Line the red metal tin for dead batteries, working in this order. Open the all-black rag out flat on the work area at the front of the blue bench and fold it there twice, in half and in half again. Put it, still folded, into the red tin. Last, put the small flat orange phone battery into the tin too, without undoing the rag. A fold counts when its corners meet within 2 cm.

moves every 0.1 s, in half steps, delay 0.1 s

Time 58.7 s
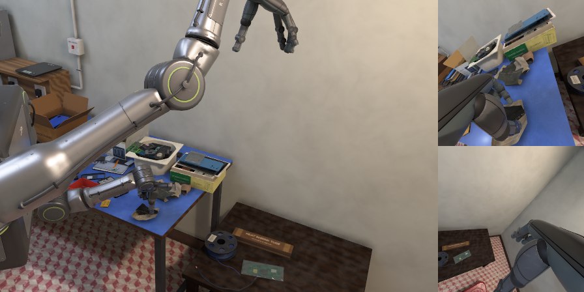C529 R530558495500600500595500532114t518487647i525624648m505625649r485625645l467623622e478567437 L445751568500600497506497400026t518475648i518413649m507448585r488451577l475454570e364716520

Li499500500l500499501
Lm500500502
L498496498
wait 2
L482498500502510500500t500497500i500504500
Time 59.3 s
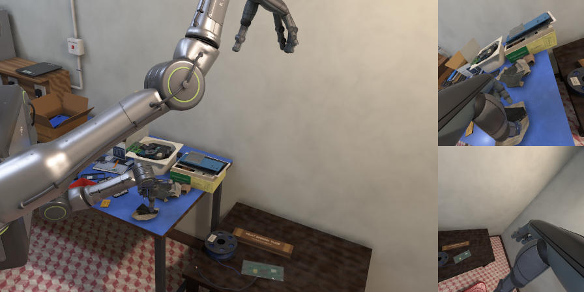C529 R530558495500600500595500532114t518487647i525624648m505625649r485625645l467623622e478567437 L445748568500600497506497400027t518476648i518413649m507448588r488452579l474453571e365715521

L466498501502520500500t500495500i500505500
L454500505500528500500i500505500
L452498505500530500500t500498500
L452498505500530500500t501491498i501510498m500500498r500499498l501500498
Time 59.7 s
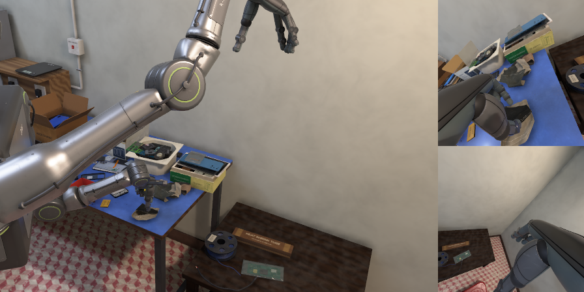C529 R530558495500600500595500532114t518487647i525624648m505625649r485625645l467623622e478567437 L440748569500600497496497400021t518472648i518417649m507448588r488452579l474453571e358716521

L452500503500530500500t500499500i500501500m500500501r500499500l501500500
L458504503500528498500t500496499i500506499m500500499r500500499l500500499
L464508503500524498500t499503501i499496501m500500501r500500501l500500501
L476514501t500502501
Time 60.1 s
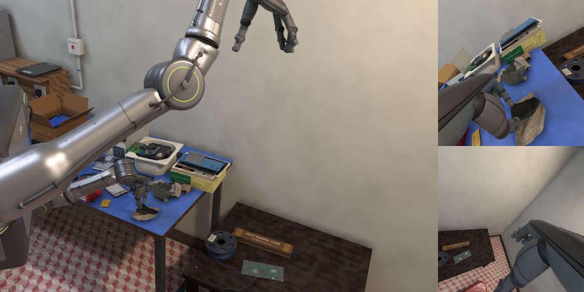C529 R529558495500600500595500532114t518487647i525624648m505625649r485625645l467623622e478567437 L432749570499600497478497402015t518468647i518421649m507448588r488452578l475453570e345715524

L486520500
L494524498500502500500
L498524498
L500522498
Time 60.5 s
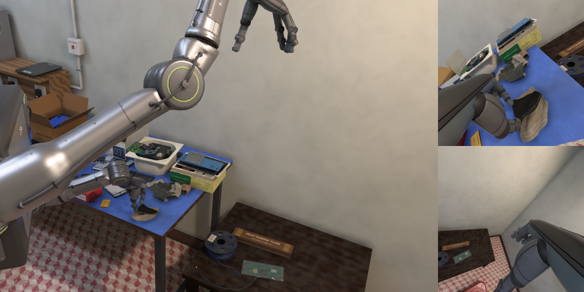C529 R529558495500600500595500532114t518487647i525624648m505625649r485625645l467623622e478567437 L429752571499600497472497404018t518470648i518419649m507448588r488452579l475453571e339714525

L500520498
L498518498
L498514498
L498508498
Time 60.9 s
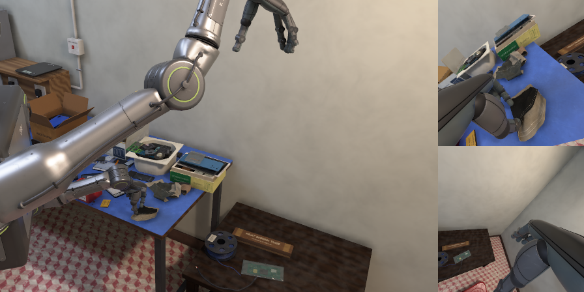C529 R530558495500600500595500532114t518487647i525624648m505625649r485625645l467623622e478567437 L429756571499600497472497404018t518470648i518419649m507448588r488452579l475453571e339715523

hold
hold
hold
L498504498
L498506498
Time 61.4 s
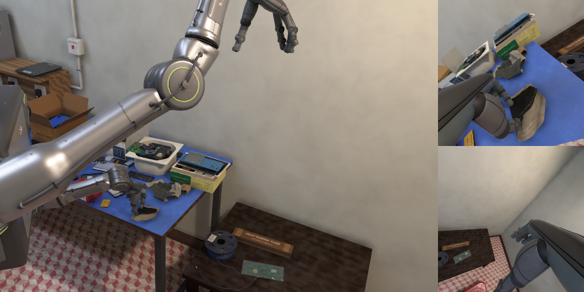C529 R529558495500600500595500532114t518487647i525624648m505625649r485625645l467623622e478567437 L429757571499600498472498404018t518470648i518419649m507448588r488452579l475453571e339715523

L498508498
Li500499500
L498510496
hold
hold
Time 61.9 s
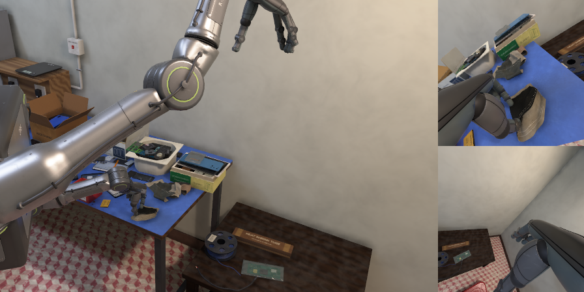C529 R529558495500600500595500532114t518487647i525624648m505625649r485625645l467623622e478567437 L429758571500600498472498404018t518470648i518419649m508448588r488452579l475453571e339715522

hold
L498510498i500498500
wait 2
Li500498501
hold
Lt500500499
L500496498500500500500t500501499i500497501
L498490498
L498484496t500501500
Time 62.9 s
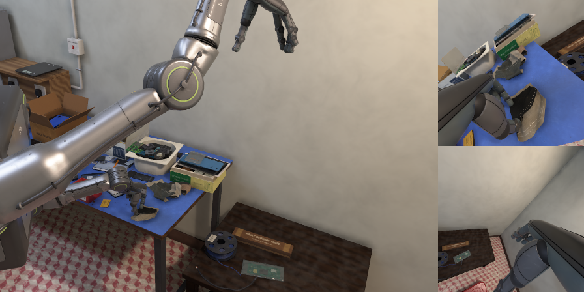C529 R529558495500600500595500532114t518487647i525624648m505625649r485625645l467623622e478567437 L429758571500600498472498404019t518470647i518419649m508448588r488452579l475453571e339715523

L498476496i500498501
L496470490t500500501i500501500
L492472484500502500500
L491478476i500502499
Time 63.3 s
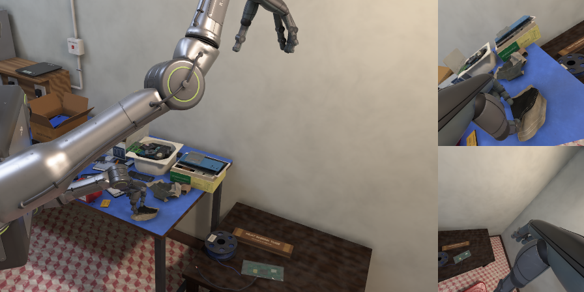C529 R530558495500600500595500532114t518487647i525624648m505625649r485625645l467623622e478567437 L429755570500600498472498404021t518471648i518416650m508448588r488452579l475453571e339715523

L487482470498504502500
L489488472498504502500
L493492480
L496496490
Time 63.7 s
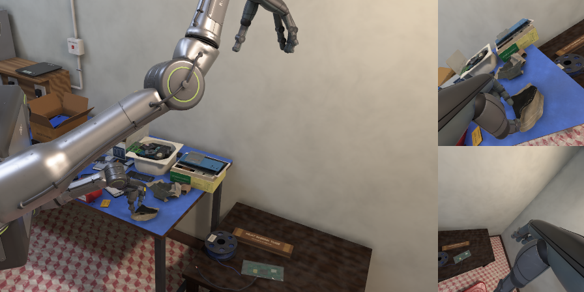C529 R530558495500600500595500532114t518487647i525624648m505625649r485625645l467623622e478567437 L427751566499600498470497405020t518471648i518418649m508448588r488452579l475453571e338715520

hold
hold
L504498506500496500500t500502500i499498500
L508498512500492500500t500504500i499496500
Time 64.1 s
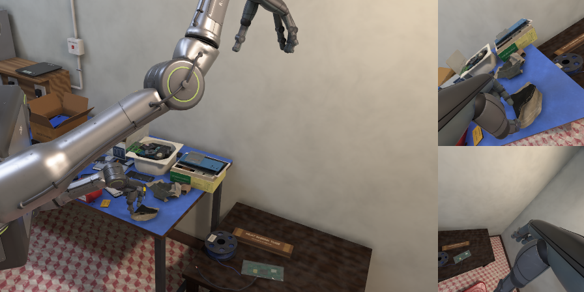C529 R529558495500600500595500532114t518487647i525624648m505625649r485625645l467623622e478567437 L427751565499600497470497405020t518471648i518418649m508448588r488452579l475453571e338715519

L510498516502490498500
L510502516502488498500i500497500
L506506512
L506508510500494500500
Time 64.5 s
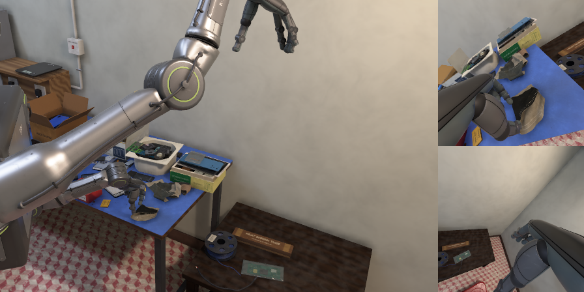C529 R530558495500600500595500532114t518487647i525624648m505625649r485625645l467623622e478567437 L429752568499600497475497403025t517474648i518414649m508448588r488452579l475453571e340715521

L502512506
L502516502
L500518498
L498516498
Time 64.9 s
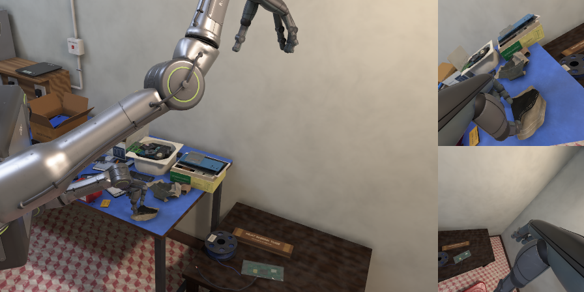C529 R529558495500600500595500532114t518487647i525624648m505625649r485625645l467623622e478567437 L430754569499600497477497403026t517475648i518413649m507448588r488452579l475453571e341715522

L498516498
L498514498
hold
hold
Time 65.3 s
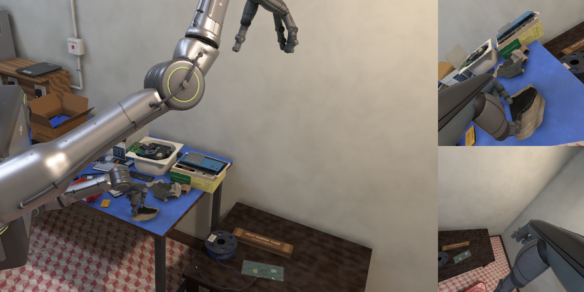C529 R530558495500600500595500532114t518487647i525624648m505625649r485625645l467623622e478567437 L430757569499600497477497403026t517475648i518413649m507448588r488452579l475453571e341715521

hold
hold
L500502498t501501500
hold
L498504498
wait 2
Lt500498500i500501500
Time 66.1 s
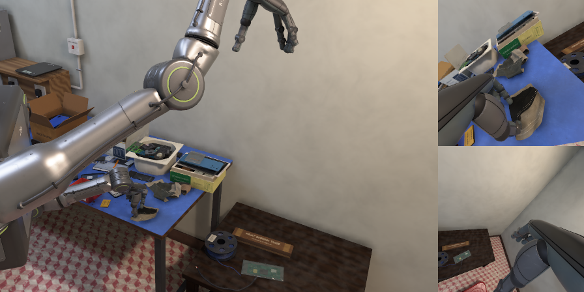C529 R529558495500600500595500532114t518487647i525624648m505625649r485625645l467623622e478567437 L430758570500600498477498403026t518475648i518414649m507448588r488452579l475453571e341716521

Lt500495500i500505500
L498504496
Lt499495500
L498504496t499495500i500505500
Li500505500
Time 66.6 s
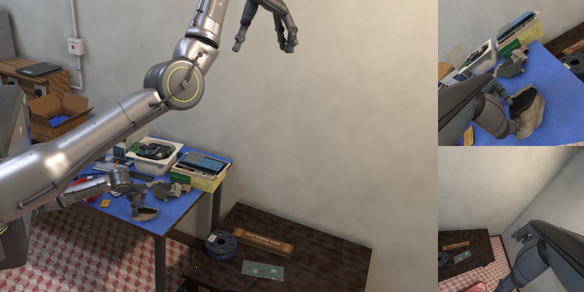C529 R529558495500600500595500532114t518487647i525624648m505625649r485625645l467623622e478567437 L430758570500600498477498403021t518471648i518416649m508448588r488452579l475453571e341716520

Lt500495500i500506500
Lt500495500i500506500
Lt500495500i500506500
Lt500495500i501507500
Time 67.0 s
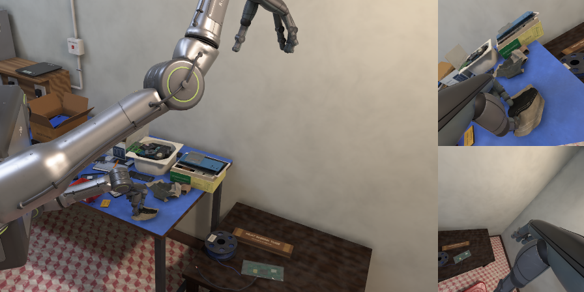C529 R529558495500600500595500532114t518487647i525624648m505625649r485625645l467623622e478567437 L430758570500600498477498403014t518465648i517419650m508449588r488452579l475453571e341716520

Lt500495500i501507500
Lt500495500i501508500
Lt500495500i501508500
Lt500495499i501508499
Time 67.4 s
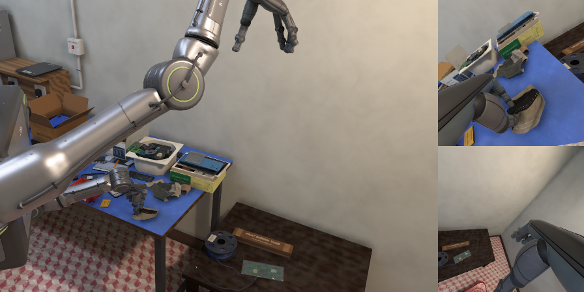C529 R529558495500600500595500532114t518487647i525624648m505625649r485625645l467623622e478567437 L430757570500600498477498403005t518459648i518425650m508448588r488452579l475453571e341716520

Lt500495499i501509499
L498504496t500495500i501508500
hold
Lt500496500i500503499
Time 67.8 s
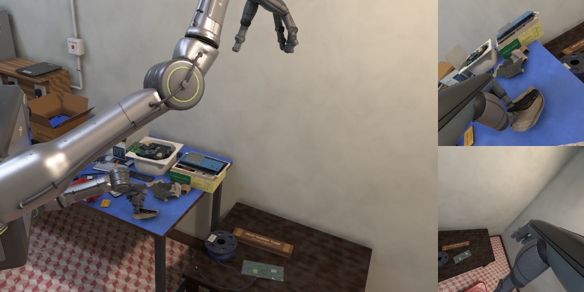C529 R529558495500600500595500532114t518487647i525624648m505625649r485625645l467623622e478567437 L430758570500600498477498403000t518454648i519434650m507448588r488452579l475453571e341716520

Lt500493499i500501499
hold
Lt500493499
Lt501488496i502514496m500500499r500500499l500500499
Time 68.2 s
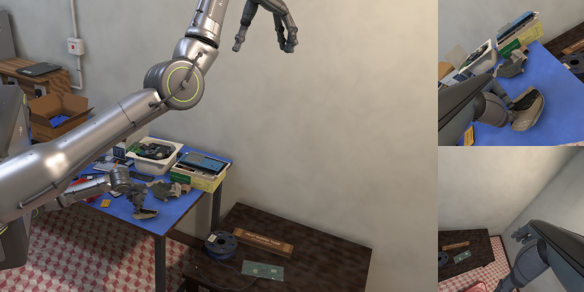C529 R529558495500600500595500532114t518487647i525624648m505625649r485625645l467623622e478567437 L430757569500600498477498403000t518452649i519433650m507448588r488452579l475453571e341716520

L498506498t503478491i505525491m500500496r500500496l500500497
Lt504469485i507534484l501500497
L498504498m500500496r500500496l501499497
Lm500500496r500500497l501499497
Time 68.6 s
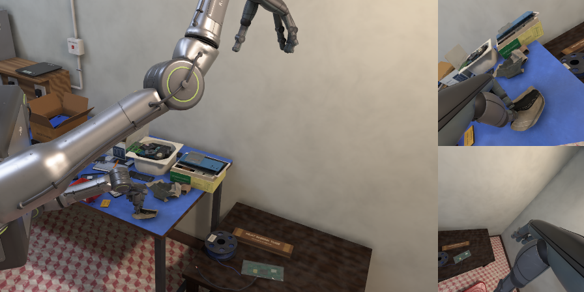C529 R529558495500600500595500532114t518487647i525624648m505625649r485625645l467623622e478567437 L430758570500600498477498403000t518452649i519435650m507448584r489452575l475453568e341716521

Li506532485m500500496r500500497
Lm500500496r500500497l500499497
Lm500500496r500499497
Lr500499497l500499497
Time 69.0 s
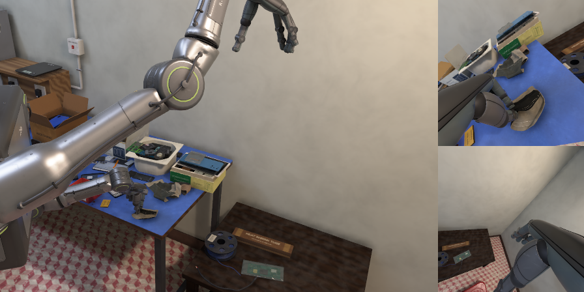C529 R529558495500600500595500532114t518487647i525624648m505625649r485625645l467623622e478567437 L430757570500600498477498403000t518452649i519435650m508448580r489452571l475452564e341716521

Lm500500497r499499497
Lm500499497r499499497l500499497
hold
Lm500498498r500498498
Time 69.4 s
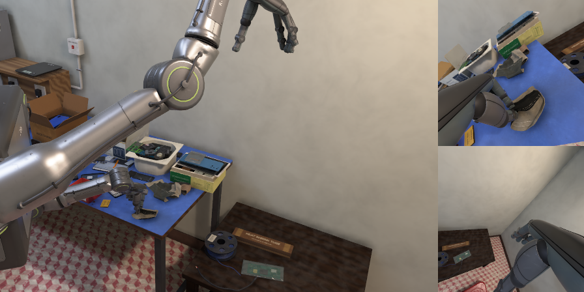C529 R529558495500600500595500532114t518487647i525624648m505625649r485625645l467623622e478567437 L430757570500600498477498403000t518452649i520435650m508447576r488451568l474451561e341716521

L498496498500500500500
L498494498
L498492498t503471488i505529487m500501501r500499500l500500501
L498488498t502487494i502513494m500502505r500501502l501502503
L498486496t500508499i499492499m500502510r500502508l501501505
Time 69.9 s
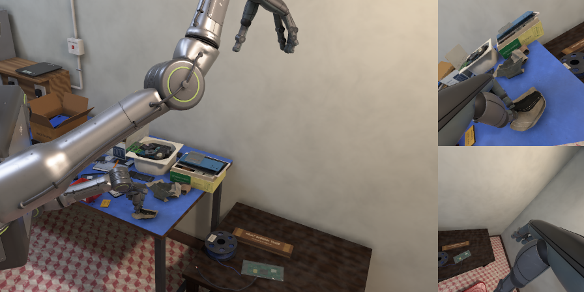C529 R530558495500600500595500532114t518487647i525624648m505625649r485625645l467623622e478567437 L430757570500600498477498403000t518452649i520435650m508447575r488449567l474450561e341716521

L500488496t500518500i498483500m500501508r500504508l501502505
L500492498t500519500i498481500r500502508l500501504
Lt500513500i499488500m500500503r500501506
Lt500504500i500497500r500500503l500500502
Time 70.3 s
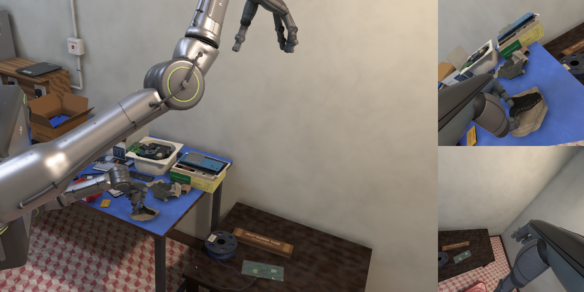C529 R529558495500600500595500532114t518487647i525624648m505625649r485625645l467623622e478567437 L430755569500600498477498403018t518469648i518419650m508448584r488453576l474453567e341715521

Li500501500m500500503l500500502
Lt500499500m500500503l500500502
Ll500500502
L498492498
L498484498
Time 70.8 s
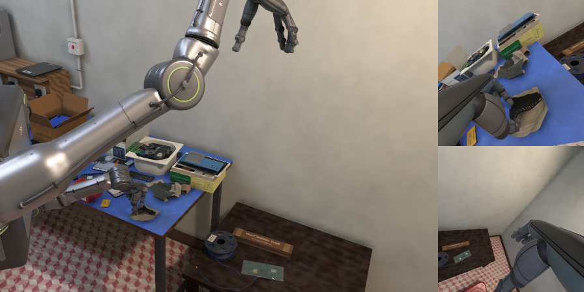C529 R529558495500600500595500532114t518487647i525624648m505625649r485625645l467623622e478567437 L430755569500600498477498403019t518470648i518418650m508448588r488453578l474453570e341715521

L498474498l501501501
L500468498
L506466496500496500500
L520470495498486502500
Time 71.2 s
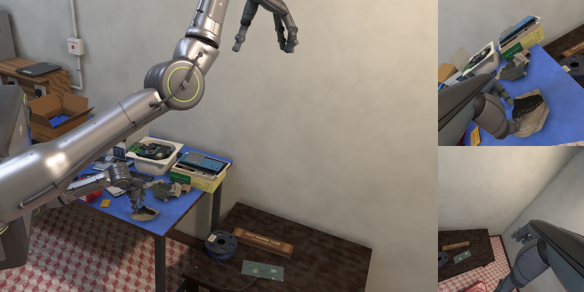C529 R529558495500600500595500532114t518487647i525624648m505625649r485625645l467623622e478567437 L430751569500600498477498403019t518470648i518418650m508448588r488453578l475454571e341715522

L532476493498482502500
L542486491
L540496491
L532500493
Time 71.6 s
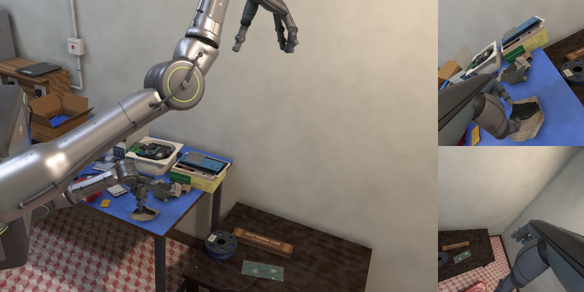C529 R530558495500600500595500532114t518487647i525624648m505625649r485625645l467623622e478567437 L436748568499600497485497401019t518470648i518418650m508448588r488453578l475454571e351716522

L520502495
L510500496
hold
hold
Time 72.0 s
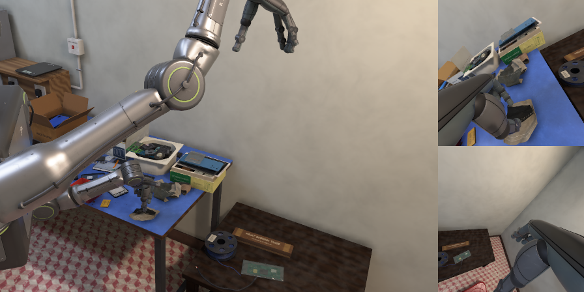C529 R529558495500600500595500532114t518487647i525624648m505625649r485625645l467623622e478567437 L439749568499600497485497401019t518470648i518418650m508448588r488453578l475454571e354716522

hold
L500504496502514498500t500501500i500499500
L500512494502526498500
L498518494502526498500
L498520496
